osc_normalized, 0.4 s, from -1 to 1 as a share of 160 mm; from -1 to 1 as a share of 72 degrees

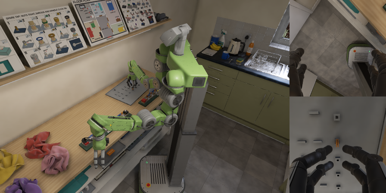R 318 -588 935, 0 0 -100, -84 54 0, 18, tips 18 -17 147, 18 17 146, -18 16 146, -18 -17 146. L 480 421 1147, 0 0 -100, 0 -100 0, 126, tips 18 74 147, 18 -74 147, -18 -74 147, -18 74 147. Base. Camera 311 1092 2068, -6 -80 -60, -100 4 5

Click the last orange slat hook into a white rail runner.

[0.008, -0.004, -0.166, 0.001, 0.001, -0.007, 0.71, 0.000, 0.000, 0.000, 0.000, 0.000, 0.000, 0.000, 0.000, 0.000, 0.000, 0.000, 0.000, 0.000, 0.000, 0.000, 0.000, 0.000, 0.000, -1.00, 0.000, 0.000, 0.000, 0.000, 0.000, 0.000, 0.000, 0.000, 0.000, 0.000, 0.000, 0.000, 0.000, 0.000, 0.000]
